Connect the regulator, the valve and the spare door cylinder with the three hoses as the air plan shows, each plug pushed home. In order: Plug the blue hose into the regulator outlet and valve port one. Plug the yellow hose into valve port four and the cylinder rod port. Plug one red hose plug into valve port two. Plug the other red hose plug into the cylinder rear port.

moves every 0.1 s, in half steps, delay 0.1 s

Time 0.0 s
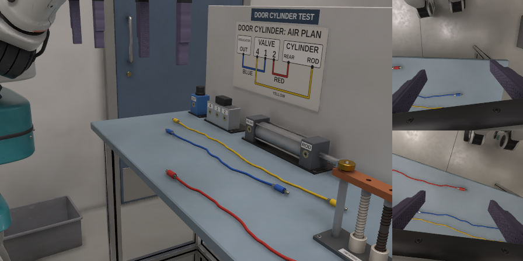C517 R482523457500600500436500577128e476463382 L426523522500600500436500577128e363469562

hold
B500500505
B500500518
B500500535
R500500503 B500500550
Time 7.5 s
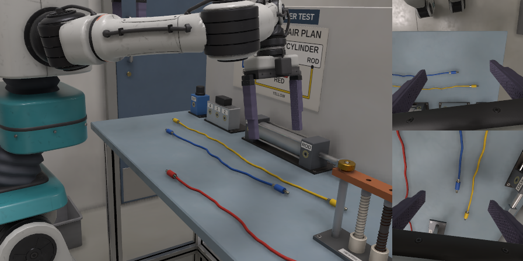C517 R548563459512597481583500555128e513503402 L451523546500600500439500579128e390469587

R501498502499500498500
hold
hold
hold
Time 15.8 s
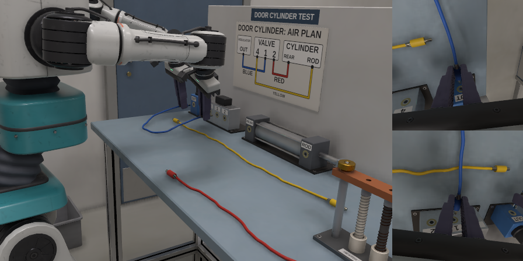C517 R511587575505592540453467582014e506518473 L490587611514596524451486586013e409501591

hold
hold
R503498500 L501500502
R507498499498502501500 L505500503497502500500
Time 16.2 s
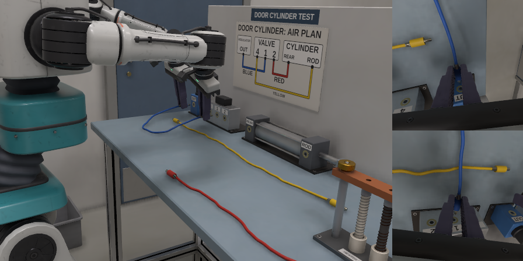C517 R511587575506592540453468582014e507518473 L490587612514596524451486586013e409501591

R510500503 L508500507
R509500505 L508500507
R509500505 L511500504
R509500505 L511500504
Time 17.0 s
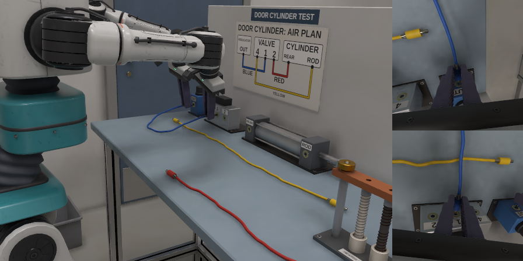C517 R515587577505592539453468582014e505519476 L494587614514596522451487586013e413503589

R509500505 L509500505
R512500506 L512500509
R515500506502502499500 L513500510
R517500509 L516500510
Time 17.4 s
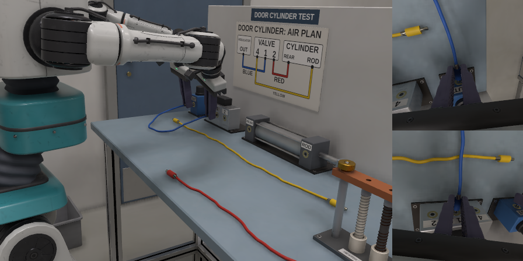C517 R516587578504592539454468582014e504519477 L496587615513597522452487587013e415505588

R520500510 L516500510
R519500508 L517500512
R523500510 L521500514
R525500513 L524500514
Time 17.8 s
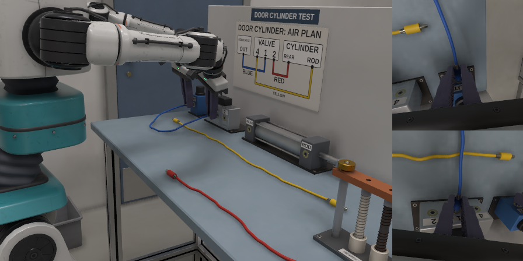C517 R517587578504592538454468582014e502520479 L496587615512597521452487586013e417506586

R530500515 L526502517
R532502515 L525500516
R504504502502500499500 L502504503500500500500
R504502502 L504502505502500496500
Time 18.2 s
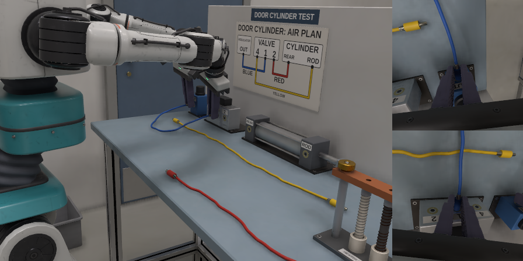C517 R518587579503592538453468582014e502520480 L497587615511597521451487586013e418507585

R504502502502502499500
L505502503
hold
hold
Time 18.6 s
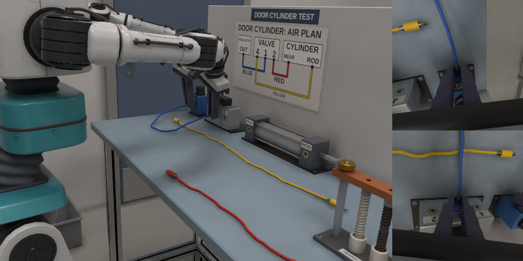C517 R518587579504592539454467583014e502520479 L497587616512597522451487586013e417506587

R502500499502500496500 L501500502503500498500
R498500497 L496500498
R496500495
hold
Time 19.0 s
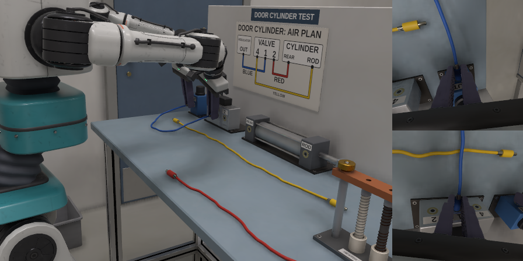C517 R518587579506592540453467582014e504520477 L497587616514596523451486586013e415505588

hold
R498498497498500501521 L497500500500500500521
R500498497 L498500501
hold
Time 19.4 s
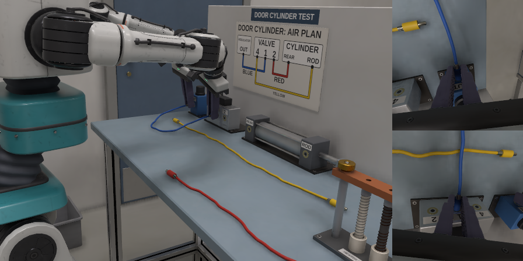C517 R518587579505592540453467582014e503520478 L497587616514596523451486586013e415505588

hold
L500498500
R500496497500502500500 L499494498
R495480487498508501500 L493478491499492498500
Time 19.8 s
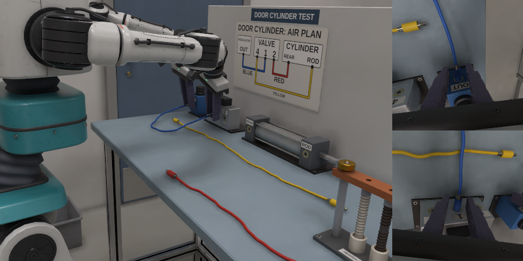C517 R518587578505592539454467582035e504520477 L497587616514596523451486586034e415505588

R489466470496516501500 L485462484499482498500
R487462457494526502500 L478460482499472498500
R491466449491534502500 L474466480499466498500
R493472437490536503500e520466467 L472470477499464498500e484466502
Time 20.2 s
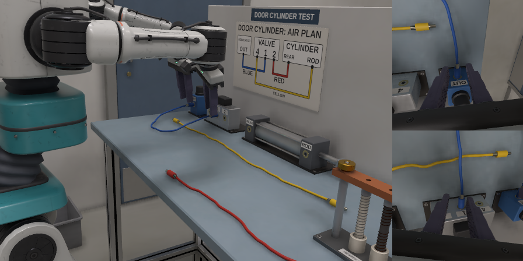C517 R516579570511593534470471591035e508514472 L492579612511596525435488575034e412499589

R496472424490536503500e524466459 L470470475499462496500e484464502
R505474409491536502500e526470446 L471472472499462496500e484470502
R512478399491536502500e528476438 L472476471499462498500e490474497
R519480394491534505500e526478429 L476480473499464498500
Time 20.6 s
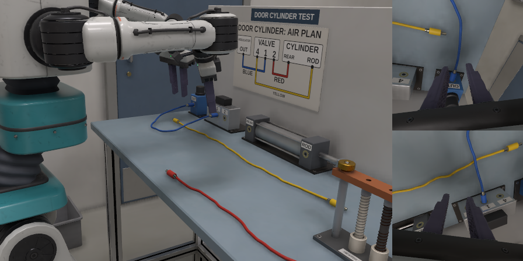C517 R516574551519595524496476597035e514507460 L486573606506596527416490554034e408492590

R525482392491532505500 L479482473498468497500
R531486390491528505500 L479486476499470498500
R533490390492526503500 L483488478499472498500
R537492392491526502500 L487492477499474498500
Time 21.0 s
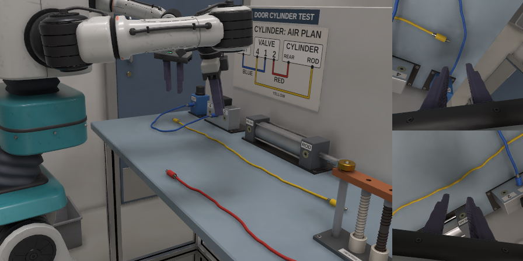C517 R523570527521597515518481596035e518505442 L482570600502596528406492533034e407489589

R541492394491524502500e505488422 L490492480499474498500
R543494395492524503500 L492494481499476498500
R544498394494524502500 L492498481499478498500
R547498397494522502500 L494500482499478498500
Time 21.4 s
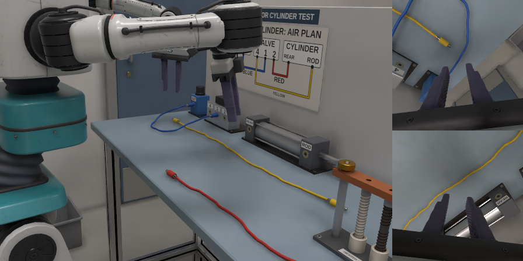C517 R531569507521597508534485593035e519504429 L480568597499596527402494517034e408487588

R549498398494520502500 L495498484500478497500
R551500399493520501500 L498500484500478497500
R552502401493522501500e483502437 L499502486499478498500
R553502402494522502500e482498445 L500504487499478498500
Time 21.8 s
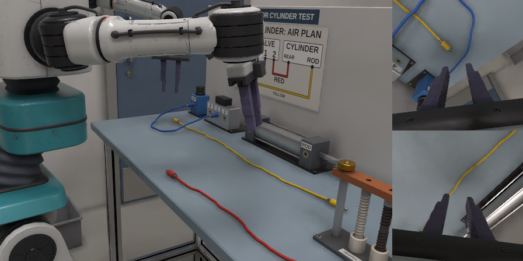C517 R543569481521598500550489586035e516505408 L479568593496596526400496498034e410487587

R556502403494522502500 L503504488499478498500
R559504403493522501500 L504506489499476498500
R560508405493522501500 L504508489500476497500e514500489
R562510408493524501500 L507510489500476497500e516500488
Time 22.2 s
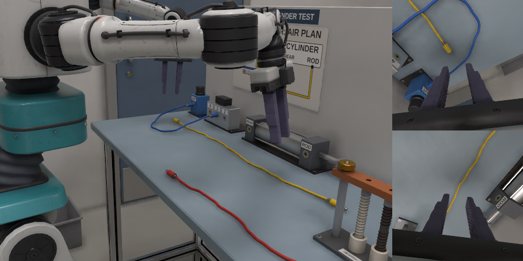C517 R556570460519598492564494576035e511507397 L479570590492597525402497480034e412487585

R562510408493526501500 L511512491500474497500e519506488
R565514411493528501500 L513518495499470498500e520512487
R567518420491530502500 L515522496498468497500
R563524441491530502500 L518526501499470496500
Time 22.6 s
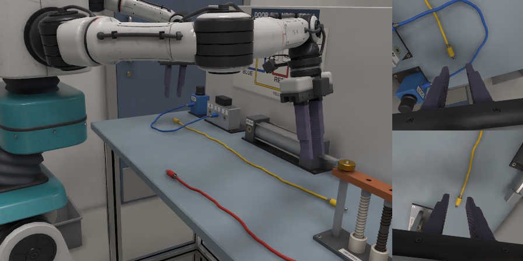C517 R570573441514598484579499561035e511508396 L482573589489597522409499459034e417490582

R553526464493524501500 L522526506500476497500
R533516484496514498500 L514518505500486500500
hold
hold
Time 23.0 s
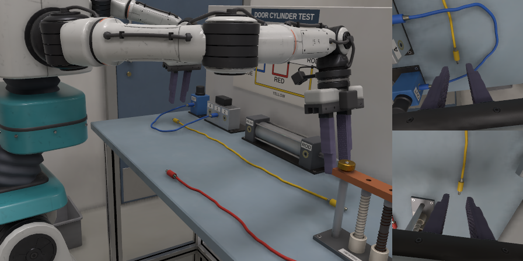C517 R577577436511597479586501551035e513509400 L485577589487597520414499448034e421494580

R498500501
hold
hold
R502520503 L503520500
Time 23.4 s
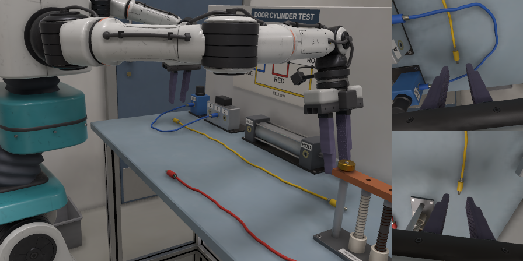C517 R577577436512597479586500551035e513509400 L485577589487597520414500448034e421493580

R505542503 L504542499502500499500
R505558503500498500500e502510509 L504556499
R504560502 L502556499
R503552500 L500552500
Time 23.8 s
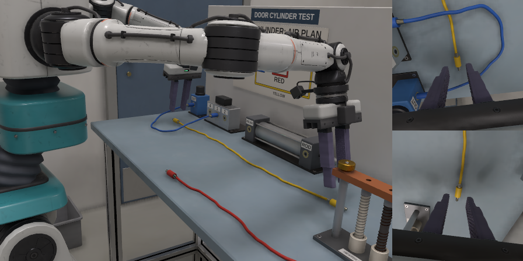C517 R578588437512597479585501552035e514512402 L486588589488597521414500448034e423499580

R500546500 L501546502
R501538502 L501538502
R501528502 L500528500
R500514500 L500514500
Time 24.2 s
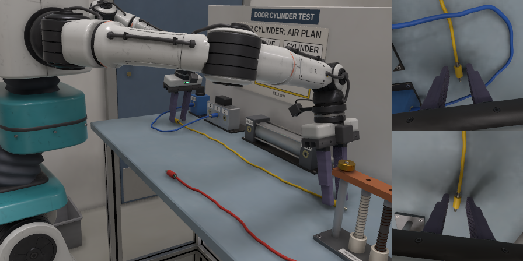C517 R578596437512597479585501552035e514514403 L486595589487597521414500448034e424504580

hold
R499500498
hold
R500500500500500500466 L500500500499500498465
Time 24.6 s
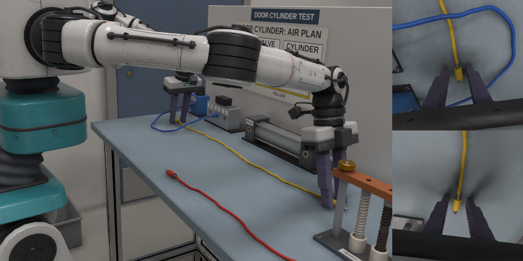C517 R578597437513597479585500552035e514515403 L486597589488597521414500448034e424505580

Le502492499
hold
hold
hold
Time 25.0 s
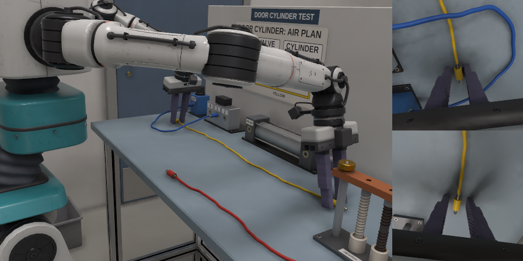C517 R578597437512597479585500552016e514515403 L486597589488597521414501448014e424504580

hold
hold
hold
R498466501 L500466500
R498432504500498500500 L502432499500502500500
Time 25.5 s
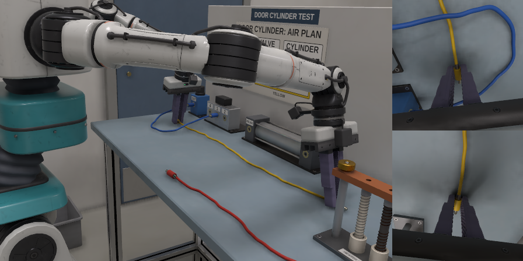C517 R578594437513597479585500552014e514514402 L486594589488597521414501449013e423502580

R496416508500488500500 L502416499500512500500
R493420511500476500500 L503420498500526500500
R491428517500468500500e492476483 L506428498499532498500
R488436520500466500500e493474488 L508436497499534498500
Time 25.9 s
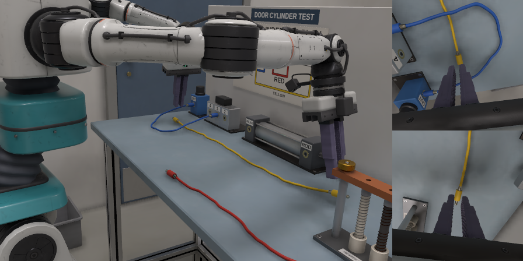C517 R577577439516597482576499565000e512509399 L487577589493597522407502463000e419493582

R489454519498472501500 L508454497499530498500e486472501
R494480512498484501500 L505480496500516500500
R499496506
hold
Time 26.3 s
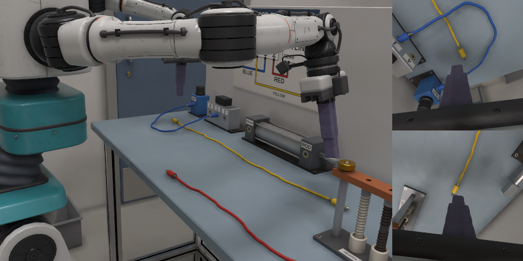C517 R575571442519597484566500575000e512506398 L488571588497597523403502477000e417489582

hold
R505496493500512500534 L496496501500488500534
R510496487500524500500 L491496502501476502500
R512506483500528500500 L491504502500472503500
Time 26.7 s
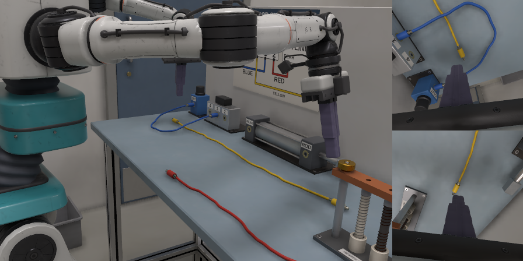C517 R576570441517597482573500569000e512506399 L487570589494597523405502468000e418489581

R512518483500526500500 L490518500500472503500
R512530486500524500500 L491532502501476502500
R510538487500522500500 L491538502501480502500
R507526492 L494526502501488502500
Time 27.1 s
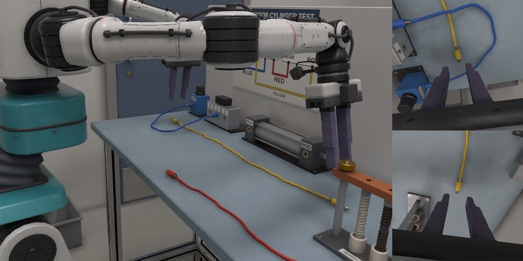C517 R579576437513597479584500554034e514508402 L485576589489597521413500451034e420493581

R503508498500504500500
hold
hold
R500530500 L502530499499498498500
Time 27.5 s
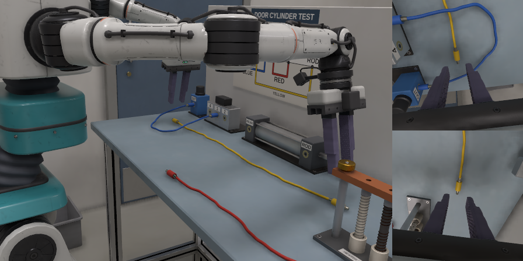C517 R579577437512597479585500553034e514508402 L485577589488597521414500449034e420493581

R500560500502500499500 L502558499e510526500
R500572500 L500572500498500501500e513534497
R500568500 L500566500e510532497
R500556500 L500556500
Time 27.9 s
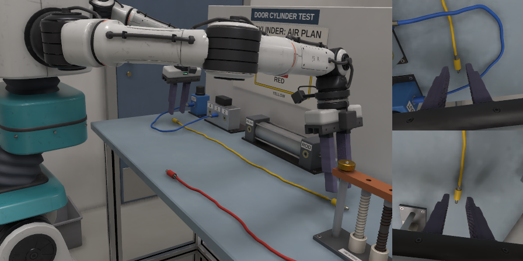C517 R579591437513597480585500552034e514513403 L485591589487597520414500449034e423500580

R500540500 L500542500
R500520500 L500522500
L500506500
R500500500
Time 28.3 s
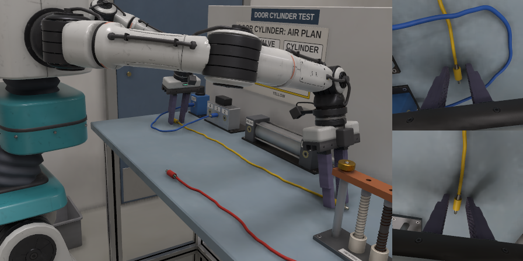C517 R579597437513597480585500553034e514515404 L485597589488597520414500449034e423503580

hold
R500500500500500500466 L500500500500500500466
hold
hold
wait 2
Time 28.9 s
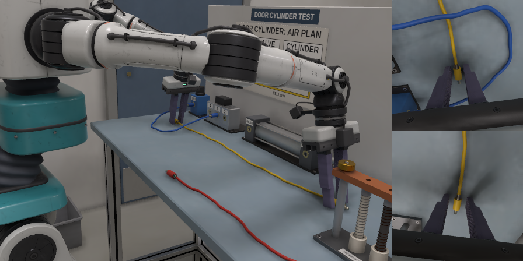C517 R579597437513597480585500553034e514515404 L485597589488597520414500449014e423503580

hold
hold
hold
hold
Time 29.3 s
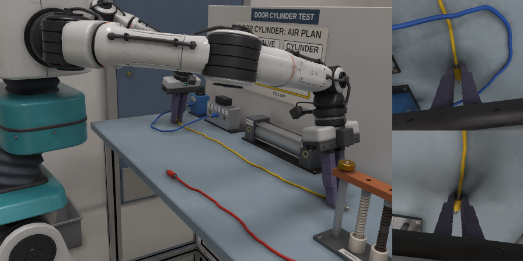C517 R579597437513597480585500553014e514515404 L485597589488597520414500449013e423503580

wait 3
R498466501 L502466499
R497432502500498500500 L502432499500502500500
R495418507500488500500 L502416499499512498500
R493420513500476500500e495468487 L503420500499526498500e479450506
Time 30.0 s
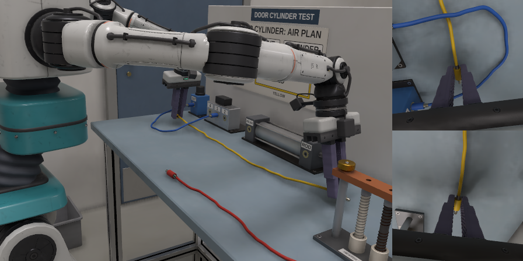C517 R579587438514597480584499554014e513511401 L485587588488597521413500451013e421497581

R491428517498468501500 L507428499499532498500
R488436520498466501500 L508436497499534498500
R486446524500466500500 L509446495500536497500
R484454528500466500500 L509454495500536497500
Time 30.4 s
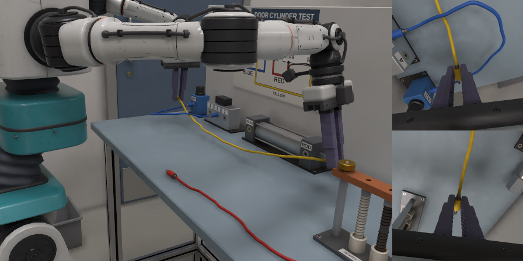C517 R576572442518597484569499573014e512507398 L487572588496597522404502473013e416489583

R482464529498466501500 L511464494499536498500
R480472533500466500500 L511472494499534498500
R478480537500466500500 L513480495499534498500
R478486537500466500500 L513484495499536498500e488490504
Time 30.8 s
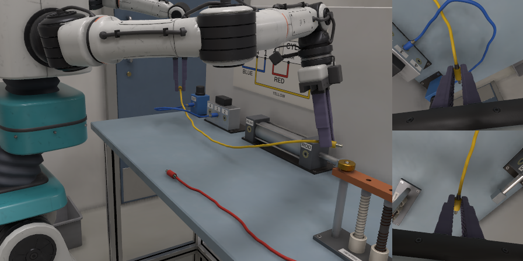C517 R572564449522597489547499588014e511505397 L489564587503598522400503500013e413486584

R478494540500466500500 L514494492499536496500
R479500542501466502500 L514500492499536496500
R479506542501466502500 L514508492499534498500
R478512540500466500500 L514512492499534498500
